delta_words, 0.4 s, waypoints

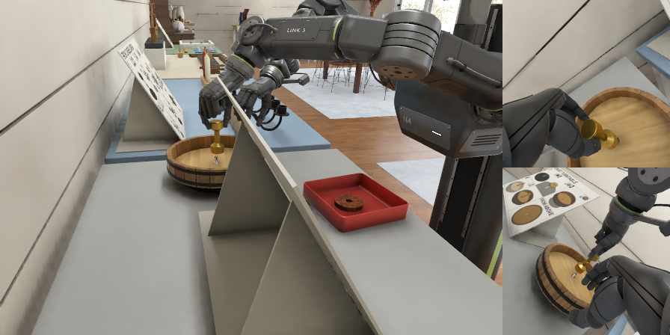R 7 258 869, -21 94 -27, -58 -34 -74, 40, tips 13 13 105, 18 65 105, 4 65 105, -10 65 102, -23 68 92. L -76 234 761, 0 100 0, 89 0 45, 15, tips 11 -18 105, 13 -55 105, 5 -38 53, -9 -36 47, -18 -35 43. Base. Camera 366, 0 41 91, 100 -1 0

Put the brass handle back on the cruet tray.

R right 0 open 1t500500500i500500499m500500500r500500500l500500500 L left 1 down 4 ccw 1 close 15t501482496i503518494m500500500r500500500l500500500 B500500500
